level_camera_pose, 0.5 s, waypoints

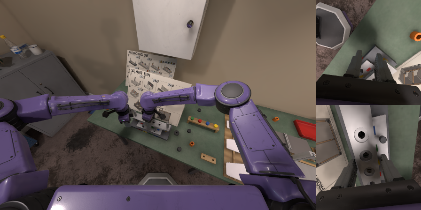R -46 607 341, 0 100 0, -38 0 -92, 56. L -181 581 319, 0 100 0, -13 0 99, 31. Base. Head 0 52. Camera 672, 0 79 62, 100 0 0
R489652335500600500462500408056 L455645330500600500487500599031 B500500500 E500500

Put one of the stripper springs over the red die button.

R492642334501600500462500408056 L443647340500600500487500599041
